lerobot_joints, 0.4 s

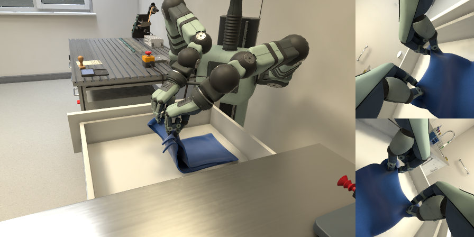R joints 146 -1 44 95 59 -12 15, 557 -85 878, 8 -8 -99, 93 -34 11, 0, tips 12 37 104, 13 51 105, 6 38 53, -8 36 47. L joints 123 9 49 61 14 -44 -69, 618 -18 879, 7 -9 -99, -34 94 -11, 0, tips 12 -37 104, 13 -51 105, 6 -38 53, -8 -36 47. Torso joints 508. Camera 1155 200 1221, -83 -32 -45, -38 92 4
{"right_j1.pos": 145.9, "right_j2.pos": -1.3, "right_j3.pos": 44.1, "right_j4.pos": 95.1, "right_j5.pos": 59.0, "right_j6.pos": -12.1, "right_j7.pos": 15.0, "right_grip.pos": 0, "right_thumb_x.pos": 11.7, "right_thumb_y.pos": 37.1, "right_thumb_z.pos": 104.1, "right_index_x.pos": 13.0, "right_index_y.pos": 51.0, "right_index_z.pos": 105.1, "right_middle_x.pos": 5.7, "right_middle_y.pos": 38.0, "right_middle_z.pos": 52.6, "right_ring_x.pos": -8.5, "right_ring_y.pos": 35.9, "right_ring_z.pos": 46.7, "left_j1.pos": 123.0, "left_j2.pos": 8.8, "left_j3.pos": 49.0, "left_j4.pos": 61.0, "left_j5.pos": 13.8, "left_j6.pos": -44.0, "left_j7.pos": -69.2, "left_grip.pos": 0, "left_thumb_x.pos": 12.4, "left_thumb_y.pos": -36.7, "left_thumb_z.pos": 103.6, "left_index_x.pos": 13.0, "left_index_y.pos": -51.0, "left_index_z.pos": 105.4, "left_middle_x.pos": 5.8, "left_middle_y.pos": -37.9, "left_middle_z.pos": 52.8, "left_ring_x.pos": -8.4, "left_ring_y.pos": -35.9, "left_ring_z.pos": 47.0, "t1.pos": 508.0}

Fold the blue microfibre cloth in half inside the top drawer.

{"right_j1.pos": 139.4, "right_j2.pos": -1.0, "right_j3.pos": 37.7, "right_j4.pos": 94.2, "right_j5.pos": 55.5, "right_j6.pos": -2.0, "right_j7.pos": 14.1, "right_grip.pos": 0, "right_thumb_x.pos": 18.1, "right_thumb_y.pos": 72.1, "right_thumb_z.pos": 81.2, "right_index_x.pos": 20.7, "right_index_y.pos": 15.9, "right_index_z.pos": 83.7, "right_middle_x.pos": 5.7, "right_middle_y.pos": 37.5, "right_middle_z.pos": 52.8, "right_ring_x.pos": -8.5, "right_ring_y.pos": 35.7, "right_ring_z.pos": 47.0, "left_j1.pos": 113.1, "left_j2.pos": 2.4, "left_j3.pos": 49.2, "left_j4.pos": 49.2, "left_j5.pos": 8.5, "left_j6.pos": -40.6, "left_j7.pos": -70.8, "left_grip.pos": 0, "left_thumb_x.pos": 18.3, "left_thumb_y.pos": -70.0, "left_thumb_z.pos": 81.1, "left_index_x.pos": 20.9, "left_index_y.pos": -15.8, "left_index_z.pos": 82.8, "left_middle_x.pos": 5.8, "left_middle_y.pos": -37.9, "left_middle_z.pos": 52.7, "left_ring_x.pos": -8.4, "left_ring_y.pos": -35.9, "left_ring_z.pos": 46.9, "t1.pos": 508.0}
